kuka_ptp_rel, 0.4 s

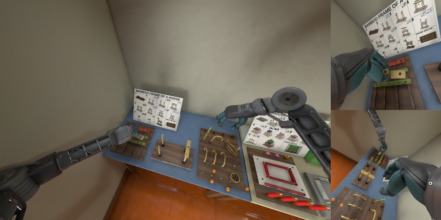R joints 60 54 -43 96 99 -85 -41, 536 -253 419, 0 -1 -100, 24 97 -1, 36, tips 15 21 124, 24 73 126, 7 72 126, -10 40 66. L joints 55 51 -77 101 30 -63 71, 580 241 173, 1 -1 -100, -99 -16 -1, 11, tips 14 -33 125, 24 -58 126, 6 -60 125, -10 -42 58. Torso joints 445. Base. Camera 237 7 856, 64 6 -76, 9 -100 0

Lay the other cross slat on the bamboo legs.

R: GRIP(35.8)
L: PTP_REL {A1 4.09, A2 -0.11, A3 -1.33, A4 1.48, A5 12.25, A6 9.70, A7 -24.22}
L: GRIP(0.0)
